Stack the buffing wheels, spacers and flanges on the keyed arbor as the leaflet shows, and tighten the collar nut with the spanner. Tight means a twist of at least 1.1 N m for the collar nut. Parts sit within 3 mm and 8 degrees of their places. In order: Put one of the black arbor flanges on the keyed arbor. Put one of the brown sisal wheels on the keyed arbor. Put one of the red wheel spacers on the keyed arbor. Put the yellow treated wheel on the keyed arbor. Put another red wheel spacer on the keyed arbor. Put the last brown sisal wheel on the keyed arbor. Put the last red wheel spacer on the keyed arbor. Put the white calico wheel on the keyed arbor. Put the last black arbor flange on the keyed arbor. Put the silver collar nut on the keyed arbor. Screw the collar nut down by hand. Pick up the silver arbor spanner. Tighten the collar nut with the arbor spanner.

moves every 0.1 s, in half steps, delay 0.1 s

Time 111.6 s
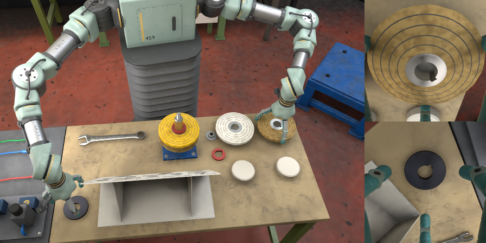C553 R404762360500600500443500582106t500439647i553530647m447530647e381681424 L601772448500600500580500561142t500586643i573458644m427458645e619693514

L473426495500530500500t500481506i475516507m525515507
L450414493500558500500i476515507m524514507
L426416489500584500500t500473507i466520507m533519507
L413424486500598500500t500475507i470518507m530517507
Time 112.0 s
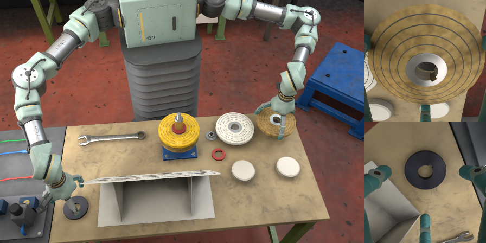C553 R404762360500600500443500582106t500439647i553530647m447530647e381681424 L597762447500600500589500546142t500587643i574458644m427459645e619690514

R499498503 L406434485500604500500t500477506i472517507m527516507
L404438484500606500500t500479506i473516507m526515507e487480435
L402440485500606500500i475516507m525515507e483476428
L402440485500606500500t500480506i476515507m524514507e482468425
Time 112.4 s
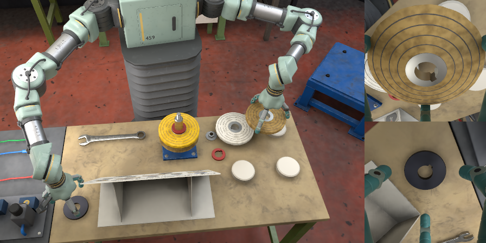C553 R404762360500600500443500582106t500439647i553530647m447530647e381681424 L583752445500600500600500492142t500587643i573458644m427458645e618687507

L402440485500606500500t500476506i471518507m528517506e478468422
L404440484500608500500t500471507i465522507m534521507
L405438486500606500500t500470507i464522507m535521507
L404440484500606500500t500474507i468520507m531519507
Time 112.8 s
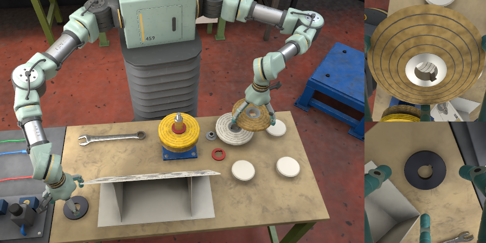C553 R404762360500600500443500582106t500439647i553530647m447530647e381681424 L568743442500600500579500438142t500586644i573458644m427459645e616682496

L403440487500606500500t500477506i472518507m527517507
L404440484500606500500t500478506i474517507m525515507
L403440487500606500500t500479506i476516507m523514507
L402442485500606500500t500480506i477515507m522514506
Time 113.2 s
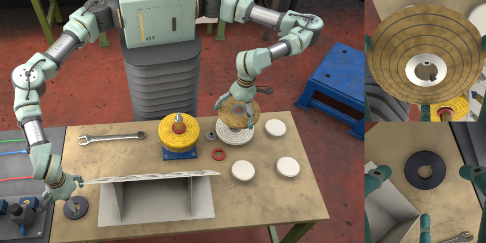C553 R404762360500600500443500582106t500439647i553530647m447530647e381681424 L553734439500600500532500405142t500587643i574458644m427459645e610676483

L402446485500606500500t500472507i467521507m532520507
L401448483500606500500t500470507i465522507m534521507
L399452484500606500500i464523507m535521507
L397458483500606500500t500474507i469520507m530519507
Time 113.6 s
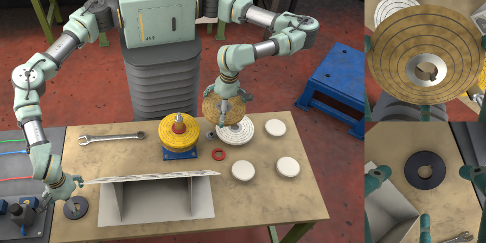C553 R404762360500600500443500582106t500439647i553530647m447530647e381681424 L537726436500600500475500403142t500586644i573458644m427459645e601669470

L395466484500606500500t500476506i472519507m527517506
L393474485500608500500t500478506i475517507m525515506
L392482483499608503500t500479506i476516507m523514506
L390490484501606502500t500480506i478515507m521513506
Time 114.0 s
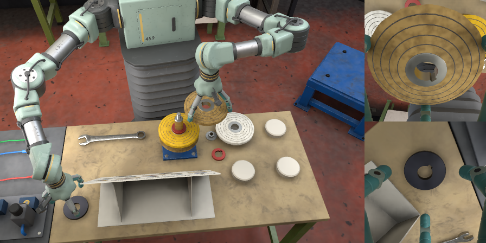C553 R403762360500600500443500582106t500439647i553530647m447530647e381681424 L518721432501600500421501438142t500587643i574458644m427459645e584660456

L392496483499604503500t500471507i468521507m531519507
L397498485498598501500t500469507i465523507m534521507
L416500487498582501500
L438500492500562500500t500472507i468521507m531520507
